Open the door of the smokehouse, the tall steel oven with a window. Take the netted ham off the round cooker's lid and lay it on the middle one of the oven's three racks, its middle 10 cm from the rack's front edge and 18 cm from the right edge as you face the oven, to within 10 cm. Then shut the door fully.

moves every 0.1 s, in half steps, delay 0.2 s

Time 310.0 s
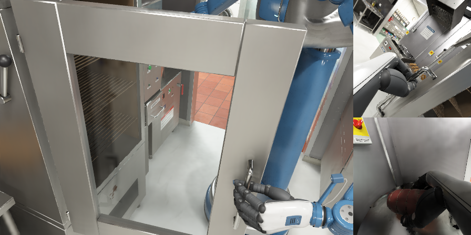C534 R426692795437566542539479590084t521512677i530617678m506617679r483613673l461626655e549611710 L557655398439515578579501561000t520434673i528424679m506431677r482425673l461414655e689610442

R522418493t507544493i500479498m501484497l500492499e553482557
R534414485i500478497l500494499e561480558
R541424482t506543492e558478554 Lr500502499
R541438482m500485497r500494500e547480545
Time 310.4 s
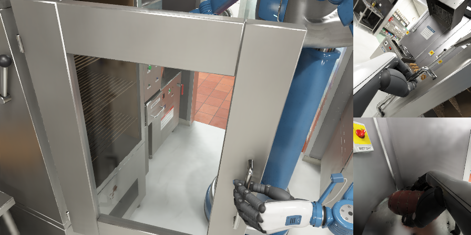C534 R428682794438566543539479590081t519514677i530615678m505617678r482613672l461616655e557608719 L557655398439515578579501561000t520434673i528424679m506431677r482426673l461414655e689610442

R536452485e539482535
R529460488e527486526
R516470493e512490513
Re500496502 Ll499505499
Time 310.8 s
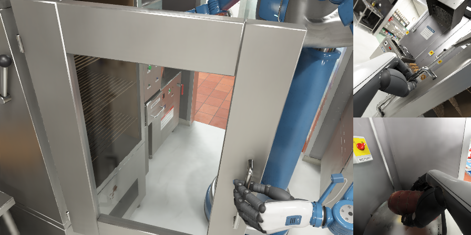C534 R437670790438566542539479590081t520514677i530615678m505616678r482612673l461613655e571603731 L557655398439515578579501561000t520434673i528424679m506431677r482425673l461414655e689610442

R502486498
hold
Ll500506499
Lr500501500
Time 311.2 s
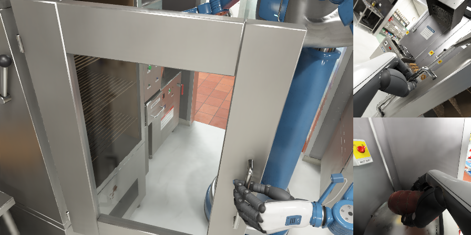C534 R437669790437566542538479590081t520514677i530615678m505616678r482612673l461613655e571603731 L557655398439515578579501561000t520434673i528424679m506431677r482425673l460415655e689610442

R506486499
R508486500t506544492i499478497r501494499
Lr500502499l500506499
hold
Ll500507498
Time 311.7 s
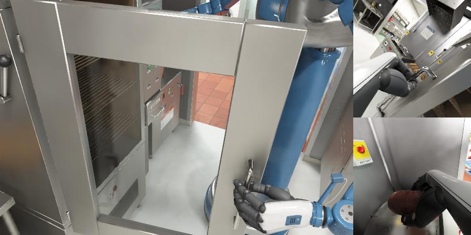C534 R438669790437565542538479590081t521514677i529615678m505616678r482612673l461613655e572603731 L557655398439515578579501561000t520434673i528424679m506431677r482425673l460415655e689610442

hold
R511488486
R522488472500498502500
R536490455500496502500
R547494443498496502500
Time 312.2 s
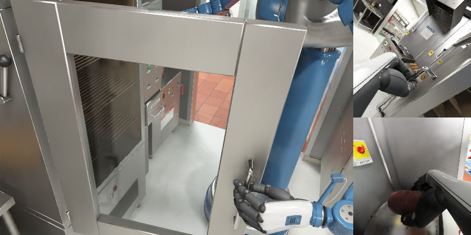C534 R439668789437565542538479590081t522514677i529615678m505616678r482612673l461613655e574603732 L557655398439515578579501561000t520434673i528424679m506431677r482426673l460415655e689610442

R557496428498494502500t503544492r501494499e558528496
R563500416500492500500e567532494
R573502407502490500500e567520500
R578502404504488501500e569510505
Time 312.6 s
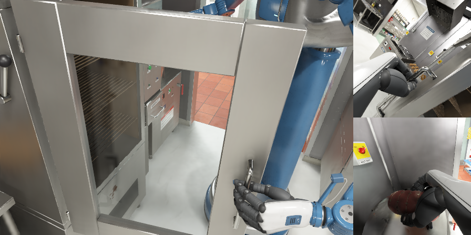C534 R448669775435566539535481592081t522514677i529615678m505616678r482612673l461613655e587607733 L557655398439515578579501561000t520434673i528424679m506431677r482426673l460415655e689610442

R582506405504488501500e567506504
R582508407504488501500e563504501
R582508407502486500500e559502501
R580506403502486500500e558502498
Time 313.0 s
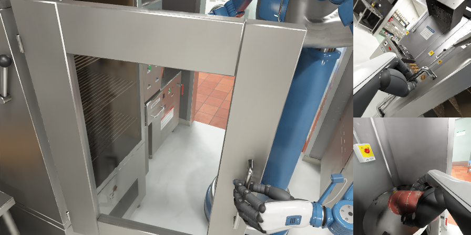C534 R462671758433565536529478593081t521513677i529615678m505616678r482612673l461613655e599608734 L557655398439515578579501561000t520434673i528424679m506431677r482426673l460415655e689610442

R582506403502486500500e556502498 Lr500501500
R584506404502486500500e554502495
R584506404500484500500e553502493
R583506401500484500500e549502492 Lr500502499
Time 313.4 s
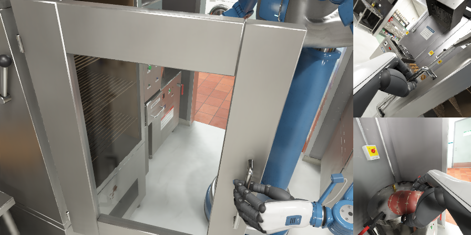C534 R481673735429564530519476595081t521513677i529615678m505616678r482612673l461613655e615608734 L557655398439515578579501561000t520434673i528424679m506431677r482425673l460415655e689610442

R581504401500486500500e543504489
R579504401498486502500e542506485
R577502400498486502500e540508484
R575504398498486500500e537512481
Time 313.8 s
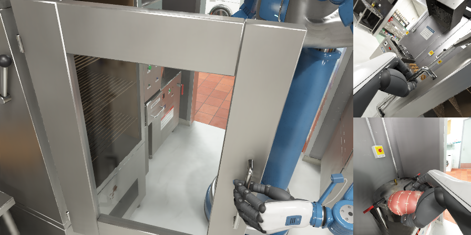C534 R496676717427564524510475596081t521513677i529615678m505616678r482612673l461613655e623609733 L557655398439515578579501561000t520434673i528424679m506431677r481426673l460415655e689610442

R570502394496486499500e532516476
R563498391494486501500e527520471
R553496389496486501500e519528467
R545496385496486499500e513536460
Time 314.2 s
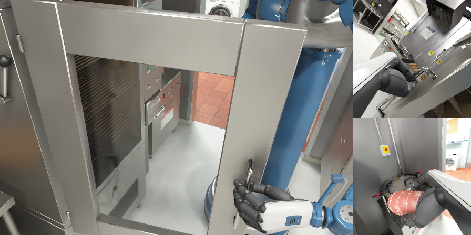C534 R511677695426565516501476597081t521513677i529615678m505616678r482612673l461613655e632611729 L557655398439515578579501561000t520434673i528424679m506431677r481426673l460415655e689610442

R534496382494488499500e506544452
R524496378494488499500t502544492e497548446
R512494378496486499500e488552440
R502492376496486499500e484554433
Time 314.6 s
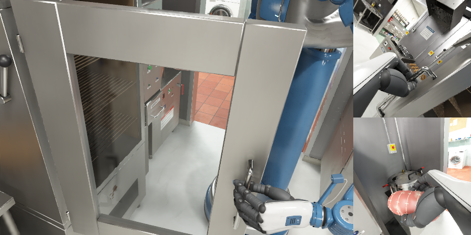C534 R520677671425565509493479597081t521513677i529615678m505616678r482612673l461613655e635619720 L557655398439515578579502561000t520434673i528424679m506431677r481426673l460415655e689611442

R490492377496486499500e477556427
R482492377498486500500e470554424
R475488380498486500500e462552422
R468484383498486500500e458548421
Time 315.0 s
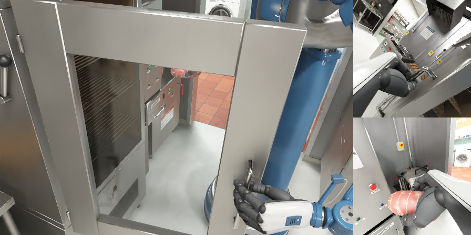C534 R519677641425566501484480597081t520513677i529615678m505616678r482612673l461613655e631634701 L557655398439515578579502561000t520434673i528424679m506431677r481426673l460415655e689610442

R463480386498486502500e454544420
R459478387498488502500e450540418
R454476390498488502500e445536416
R448474390497488503500e441530415
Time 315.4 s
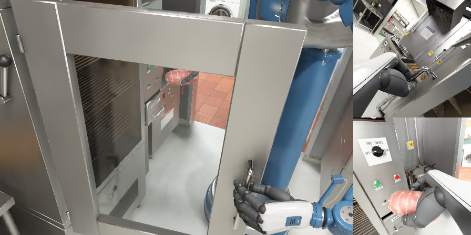C534 R513676618425566496477479595081t520513677i529615678m505616678r482612673l461613655e624642687 L557655398439515578579502561000t520434673i528424679m506431677r481426673l460415655e689610442

R446472398497490503500e440524417
R447470407497492503500e430518425
R445468412497492503500e423512432
R438466411497492503500e424508426
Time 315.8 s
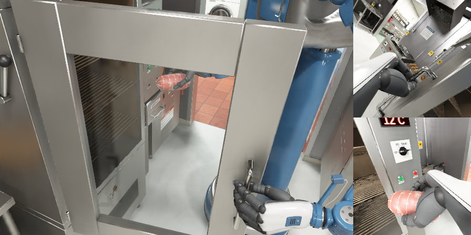C534 R499671592424564491471479593081t520513677i529615678m505616678r482612673l461613655e608650665 L557655398439515578579502561000t520434673i528424679m506431677r481426673l460415655e689610442

R429464411497492503500e428504419
R423464414498492502500e428500419 Li500524490
R417464421496492501500t505544492i500479497r501494499e424494424
R409464429495492503500e423488432 Li498522491
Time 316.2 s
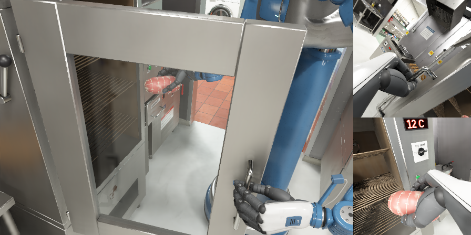C534 R484666573423562487468479592081t520513677i529615678m505616678r482612673l461613655e593651648 L557655398439515578579502561000t520434673i529424679m506431677r481426673l460415655e689610442

R403464438497490503500e421482440 Lt503470485i493518492
R398466449498488502500e419476450
R394470461498488502500e421474460 Li494520492
R389476476498488502500e420472474 Li495521491
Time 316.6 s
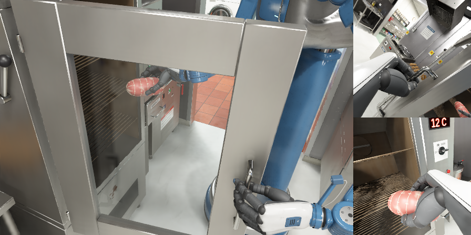C534 R466661559423561483464479591081t521513677i529615678m505616678r482612673l461613655e581649638 L557655398439515578579501561000t523434673i534425679m506433676r481425673l461415655e689610442

R387480494498486502500e421470489
R385480512498486502500e425468506 Li496523490l501507499
R388482525500486502500e419466523
R398482537500486502500e423466534
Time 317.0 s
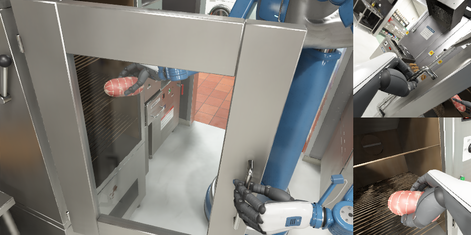C534 R441658552424560477457480588081t521513677i529615678m505616678r482612673l461613655e564643632 L557655398439515578579501561000t522434673i532424679m506433676r481425673l460415655e690610442

R411484544500486502500e439468538 Li495522491
R422486547500488502500e452472533 Ll500508498
R436494539500490502500e461478520 Lr501503499l501508498
R451514526e471482504
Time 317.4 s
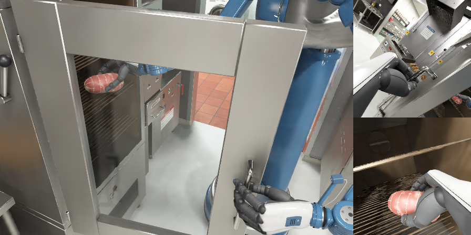C534 R415657558426560469448479583081t521513677i529615678m505616678r482612673l461613655e548635640 L557655398439516578579501561000t522434673i533424679m506433676r481425673l461415656e690610442

R467528511498496502500e478486487 Li496523490
R482532500e484490480
R493526496
R497516497
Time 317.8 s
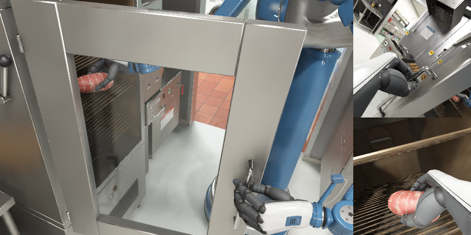C534 R405663562427559465444479580081t521514677i529615678m505616678r482612673l461613655e544633641 L557655398439516578579501561000t522434673i533424679m506433676r482425674l461416656e690610443

R500516500
R502514500 Ll502508498
Rt501544492i500478497m501487498 Lt504471485
L505500495
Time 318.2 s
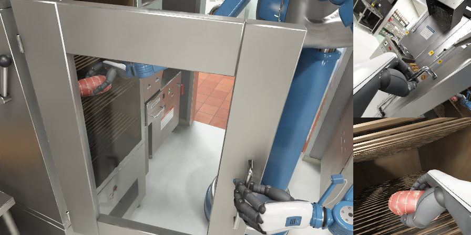C534 R403665561427559465445479580081t522514677i529615678m505616678r482611672l461613655e543632639 L557655398439515578579501561000t522434673i534425679m506433676r482425674l461416656e689610442

hold
R500518502t500527497i499486499m500492499r500497500
Rt500504500i500498500m500498500r500499500 L507500497i494523490
Rt500499500i499500500m499500500r500501500
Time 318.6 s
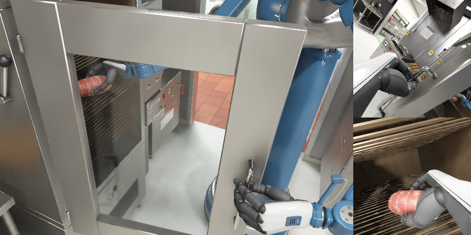C534 R403665561427559465445478580081t522514677i530615678m506616678r482611672l461613655e543632639 L557655398439515578579501561000t522434673i534425679m506433676r482425674l461416656e689610442

R502516502i499501500l500501500
Rt500501500m500501500r500502500l500502500 Ll503508497
Rt499500500i500501500r500502500l500503500 L509502498t505470485
R505498503t500497500i500503500m500504500r500505500l500505500 Ll503507498
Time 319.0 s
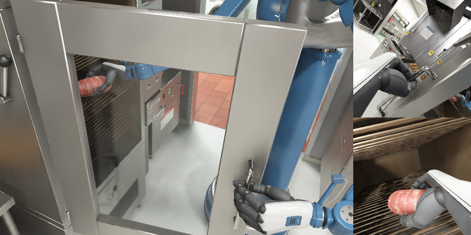C534 R403667561427559465444479580085t522511677i530618678m505617678r482612672l461614655e543632638 L557655398439515578579502561000t521434673i527423679m506433676r482425674l461415656e689610442

Rt499493500i500507500m500507500r500511500l501505500 Ll502506498
Rt499492500i500510500m500510500r500514500l500514499
R503498503t499492500i500511500m500511500r500514500l500515498
Rt500492500i500510500m500511500r500512500l499514497 Ll502506498
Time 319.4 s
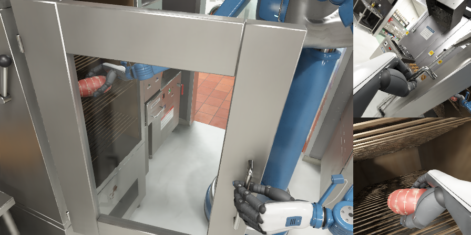C534 R403667561427559465444479581091t522509677i530621678m506621678r482617672l461619655e543632638 L557655398439515578579502561000t521434673i527423679m506433676r482425674l461415655e689610442

Rt500492500i500510500m500511500r500511500l500509496 L507502497
Rt500491500i500510500m500511500r500511500l500508496
Ri500506500m500506500 Ll501505498
Rl499506497
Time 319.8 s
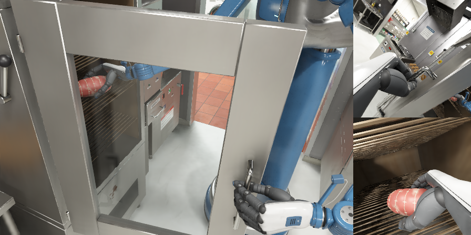C534 R403668561427559465444479580119t521497677i530637678m506637678r482636673l461635652e543632638 L557655398439515578579501561000t521434673i527423679m506433676r482425674l461415655e689610442

hold
R505490505500500502500
R508478508497500505500 Ll501505499
R514462511494498509500
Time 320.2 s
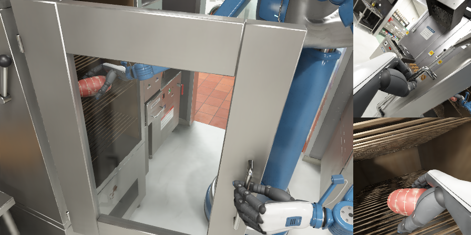C534 R403667561427559465444479580128t521492677i530642678m506641678r482642673l462637651e543632639 L557655398439515578579501561000t521434673i527422679m506433676r482425674l460415655e689610442

R521444515491496512500
R521442515491496512500e507504532
R514466511 Le498482483
L506502499e502468474
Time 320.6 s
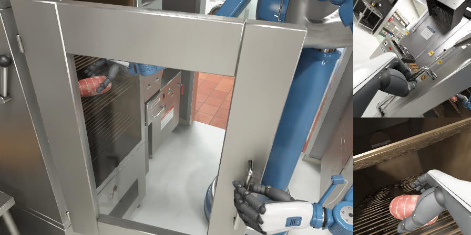C534 R406658563424552461444479581128t521492677i530642678m506641678r482642673l462637651e546634643 L557655398439515578579501561000t521434673i527422679m506433676r482425674l460414655e689610442

R502500500500500502500 Le501464469
Le498464471
R502496502 Le498466473
Le496466472
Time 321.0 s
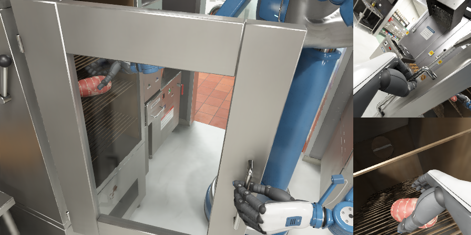C534 R407656563423550460445479580128t521492677i530642678m506641678r482642672l462637651e546634646 L557655398439515578579501561000t521434673i527422679m506433676r482425674l460414655e690605439

Ll500505499e494466472
Le489468473
Le489468475
Ll501506499e489468477
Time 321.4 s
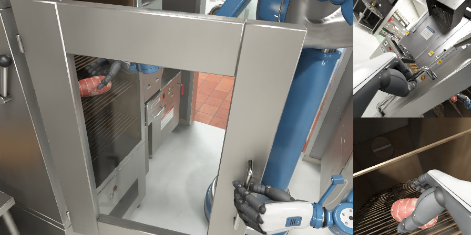C534 R407656563423550460445479581128t521492677i530642678m506641678r482642672l462637651e546635646 L557655398439515578579501561000t521434673i527422679m506433676r482425674l460415655e690597432

Le487470477
Le487470477
Le484472478
Le484472480
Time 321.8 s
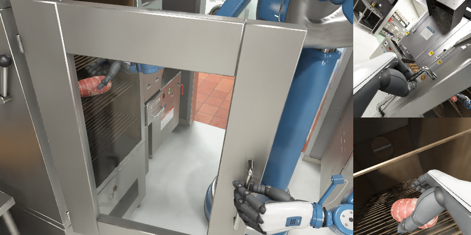C534 R407656563423550460445479581128t521492677i530642678m506641678r482642672l462637651e546634646 L557655398439515578579501561000t521434673i527422679m506433676r482425674l460415655e689592429

L508502500501498496500r500502499l500506498e484474480
Le483476482
Le481474482
Ll501506499e479478483
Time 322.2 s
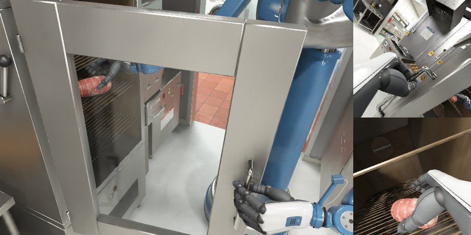C534 R407656563423550460445479581128t521492677i530642678m506641678r482642672l462637651e546634646 L557655398439515578579502561000t521434673i527422679m506433676r481425674l459415655e687585424

Le481480484
Le483482486
Le481480486
Li501526489l501507498e479480485
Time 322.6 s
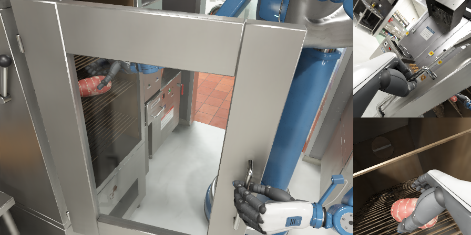C534 R407656563423550460445479581128t521492677i530642678m506641678r482642672l462637651e546634646 L557655398439515578579502562000t521434673i527422679m506433676r481425674l460415655e685581422

Le480484488
L506502499i500525490e482488490
Li497523490e480484489
Li496522491e480484489
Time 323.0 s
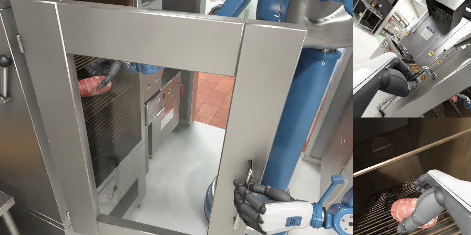C534 R407656563423550460445479581128t521492677i530642678m506641678r482642672l462637651e546634646 L557655398439515578579502562000t522434673i532424679m506433676r481425673l460416655e681576419

Le480486489
Li498524490e483488492
R514488501498500502500 L509502504e485488493
R546466498494498507500 L514502519
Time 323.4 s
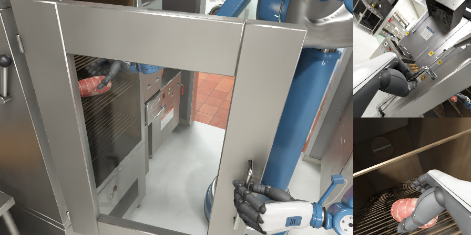C534 R407656563423550460445479581128t521492677i530642678m506641678r482642672l462637651e546634646 L557655398439515578579502562000t522434673i530423679m506433676r481425673l460416655e679572417

R580456491494498511500 L518500539i496523490
R599466479496498507500e543524509 L523500562501496496500
R607482470e543524499 L526500579
R605490468e547524490 L526500596503496497500
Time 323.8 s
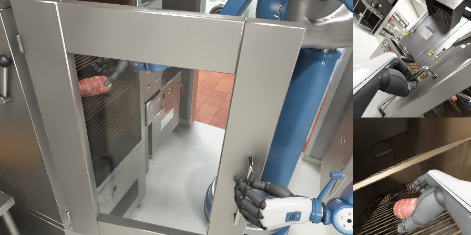C534 R421649560421545458445479581128t521492677i530642678m506641678r482642672l462637651e554639651 L559655405438515577578502562000t522434673i532423679m506433676r481425674l460415655e682568416

R607496468498500500500e550524484 L524500606503496497500l501506499
R608498466498502500500e553522483 L520500613503496497500
R610502475497504497500e557522484 L518500616l502506499
R610506491497504495500e561520493 L515500618503498497500
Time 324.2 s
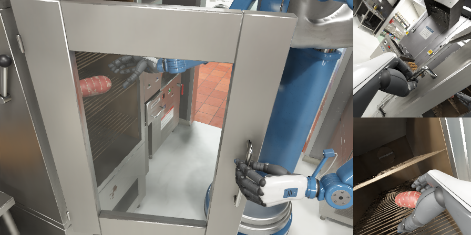C534 R441648554421545458445479581128t521492677i530642678m506641678r482642672l462637651e563643650 L562655423436516575576502565000t522434673i531423679m506433676r481425673l460416655e686563416

R610510514499504496500e565520510 L509500617505498497500
R602512539501504496500e565516532 L505500618505498497500
R594512559503504497500e561510550 L499500618504496499500l502506498
R584510574504502499500e558502564 L494500620
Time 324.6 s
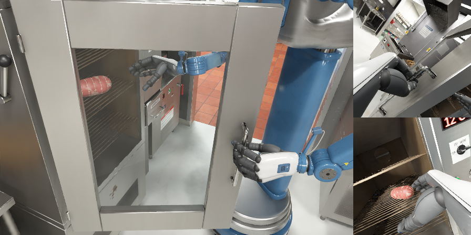C534 R465649554421548460447482583128t521492677i530641678m506641678r482642672l462637651e577648651 L562655447434516573574502567000t522434673i531424679m506433676r481425673l460416655e689561416

R579512581504502499500e558498574 L490500621504498499500l503506498
R573516586504502499500e555492575 L486500620505496497500i497524490
R571516589504504499500e552488579 L482500619505496497500l503505499
R566514592505504497500e550482580 L478500618504496499500i495523490l503505499
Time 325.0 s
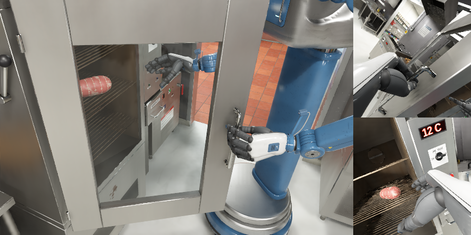C534 R484653572422550464449480583128t521492677i530641678m506641678r482642672l462637651e594648670 L559655474430516570571502570000t522434673i533424679m506433676r482426673l460416655e690571419

R564514594505504497500e550476582 L474498617504496499500i492521491
R561514597506504499500e547470584 L469498616502496498500e483580533
R559516597506504499500e545464584 L463498615502496498500
R557516596507504497500e543460583 L459498614504496499500t504472486r501506498
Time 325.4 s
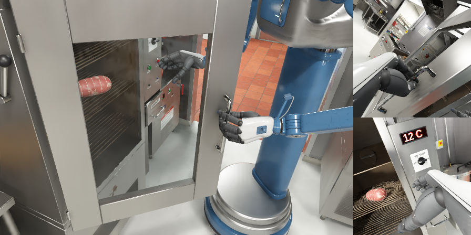C534 R497656590422553467450478584128t521492677i530641678m506641678r482642672l462637651e602644684 L554655494428516567568501573000t522433673i533425679m506433676r482427673l461416655e690582424

R556514598507506497500e541454583 L455498611504496499500l503505498
R558514599509506498500e540448580 L452498608502496498500
R556514598509506498500e536444579 L448498605502494498500t504471485i493523490
R556514598509504498500e532440577 L444498605502494498500l502503499
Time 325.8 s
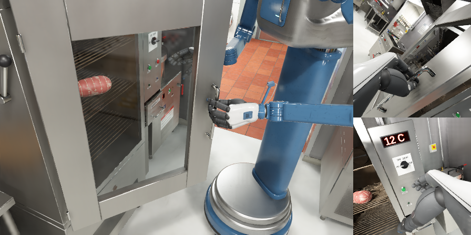C534 R509659611422556471452475584128t521492677i530641678m506641678r482642672l462637651e612635704 L544655517425515564565501576000t523434673i535425679m506434676r482429672l462416655e685602434

R553514593509504498500e529438572 L439498599501496496500
R549514586509504498500e521440562 L436498595501496496500i501527488r501504498l500499500
R541510576509504498500e515444554 L435500590500496498500t505471485
R537508565509502498500e511450545 L432500588500496498500
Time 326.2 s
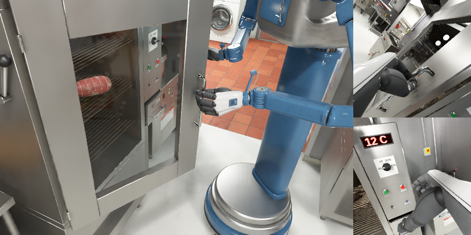C534 R521662631423559476453471583128t521492677i530641678m506641678r482642672l462637651e619621721 L531655538421515560560501580000t521434673i525422680m506434676r482430672l462416654e675622450

R533508556507502497500e508454539 L428500585502494498500i505528489
R526508549504502499500 L427500582500494498500
R519506537504502499500 L423498580500496498500
R511502517 L420496575500498498500e419530579
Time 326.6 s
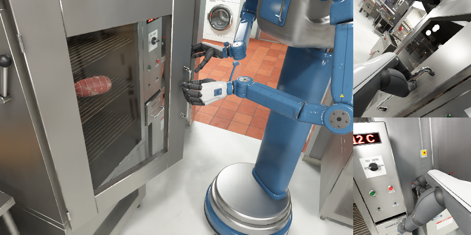C534 R528664646423561480453468582128t521492677i530641678m506641678r482642672l462637651e621607734 L513655559416515553553501585000t522435673i525421680m506435675r482430672l461415654e657641476

L419496572500498498500e416522576
L420496568500498498500e418516576
L421496563500500498500e421508571
L425496555498500498500e427500562
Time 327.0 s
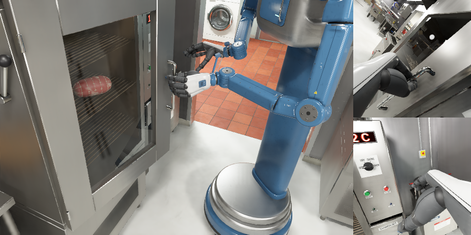C534 R529665649424562481453467582128t521492677i530641678m506641678r482642672l462637651e622606735 L494655575412515545546500589000t523436674i526421680m506436675r482429672l461415654e640648498

R504498501 L433496545498500498500e433496553
L443496537500502498500e444492543
L451496528498502498500e452492534
L461496520499502496500e459492528
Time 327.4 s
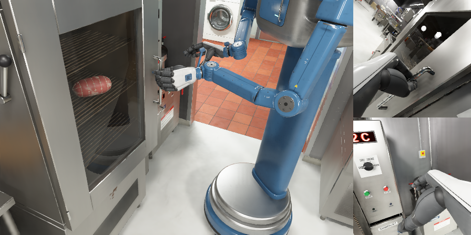C534 R529665649424562482454467582128t521492677i530641678m506641678r482642672l462637651e622605735 L478655585409514540540500592000t523436674i526422680m506436675r482428673l461415654e626648514

L470498514501502496500e468492517
L482498506
L491498502
hold
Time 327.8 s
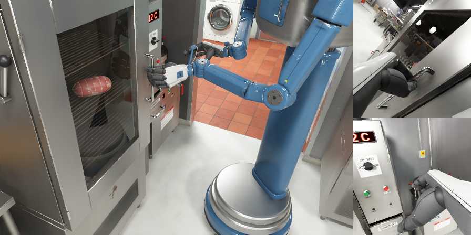C534 R529665649424562481453467582128t521492677i530641678m506641678r482642672l462637651e622606735 L471655589408514537538500593000t523436674i526422680m506436675r482427673l461415654e619647520

hold
L492498500
R500500500
hold
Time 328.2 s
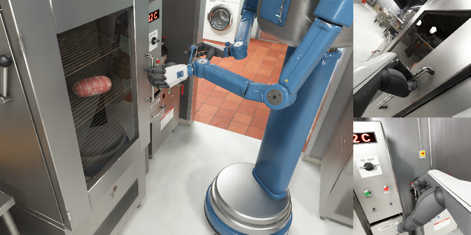C534 R530665649424562481454467582128t521492677i530641678m506641678r482642672l462637651e622606735 L471655589408514537538500593000t523436674i526422680m506436675r482428673l461415654e619646521

R502498498
R500500498
R498504498
hold
hold
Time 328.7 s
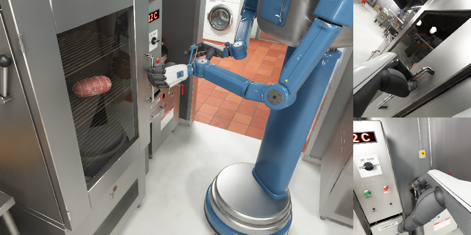C534 R529665649424562481454467582128t521492677i530641678m506641678r482642672l462637651e622606735 L471655589408514537538500593000t523436674i527422680m506436675r482428673l461415654e619646521

R502498500
hold
Lt502476489i501521492m500503498r501505498
Lt501492497i501507498m500501499r500502499
